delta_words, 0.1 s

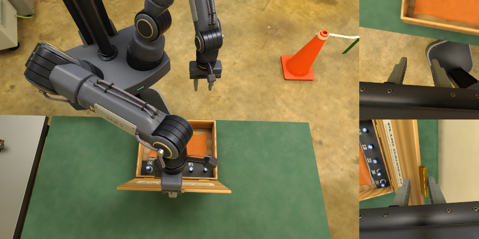R -23 648 62, -2 94 -34, -4 -35 -94, 32. L 85 783 451, 0 98 -18, -100 -1 -4, 45. Base. Camera 1002, -1 93 37, 100 1 0

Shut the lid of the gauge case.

R right 2 up 7 away 51 tipnear 2 close 1 L right 30 up 6 away 42 tipaway 0 B500500500
